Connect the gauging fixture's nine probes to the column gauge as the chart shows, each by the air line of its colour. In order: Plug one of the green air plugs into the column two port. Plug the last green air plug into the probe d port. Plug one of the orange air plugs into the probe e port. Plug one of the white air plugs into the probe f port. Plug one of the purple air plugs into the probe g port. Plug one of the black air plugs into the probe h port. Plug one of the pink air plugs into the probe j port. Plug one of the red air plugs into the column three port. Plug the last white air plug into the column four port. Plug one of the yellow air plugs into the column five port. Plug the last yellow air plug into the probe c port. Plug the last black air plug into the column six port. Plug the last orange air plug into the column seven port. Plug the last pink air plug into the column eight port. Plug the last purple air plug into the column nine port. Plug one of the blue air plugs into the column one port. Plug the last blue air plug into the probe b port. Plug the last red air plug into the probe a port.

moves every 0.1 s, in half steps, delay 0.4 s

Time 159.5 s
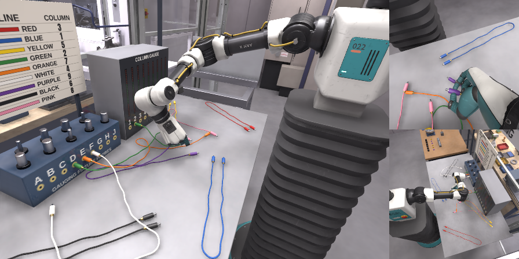C529 R498610427524571566555546430002t517534606i518557608m506545563r490543556l478542551e516534469

R489490478515528526500
R488490478515530526500
R488490476514530525500
R488490476512530524500
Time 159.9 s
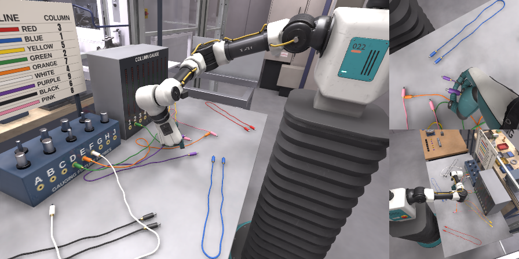C529 R496609423525564572534564431002t517534606i518557608m506545563r490543556l478542551e517539467

R488490476511532526500
R488488478509532525500
R488490476507532525500
R488490476507532525500
